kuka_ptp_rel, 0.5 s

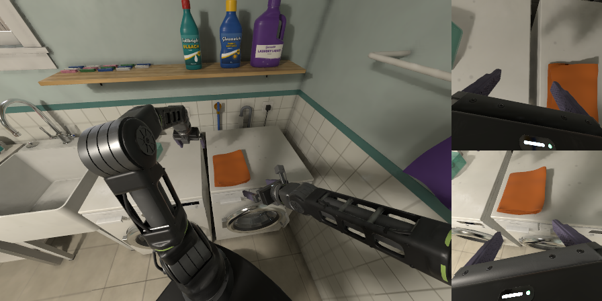R joints -11 21 31 128 -41 11 9, 407 158 1000, 30 60 -74, 90 -44 1, 110. L joints 79 -2 38 105 -13 42 -3, 419 560 1022, 31 19 -93, 56 -83 1, 110. Torso joints 550. Camera 38 51 1563, 58 43 -69, 60 -80 0

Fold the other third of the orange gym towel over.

R: PTP_REL {A1 10.81, A2 -2.26, A3 8.44, A4 0.73, A5 8.18, A6 4.01, A7 -10.64}
L: PTP_REL {A1 0.57, A2 -1.36, A3 -0.93, A4 -0.94, A5 1.56, A6 2.43, A7 -1.82}
SET_torso({t1 -1.0})
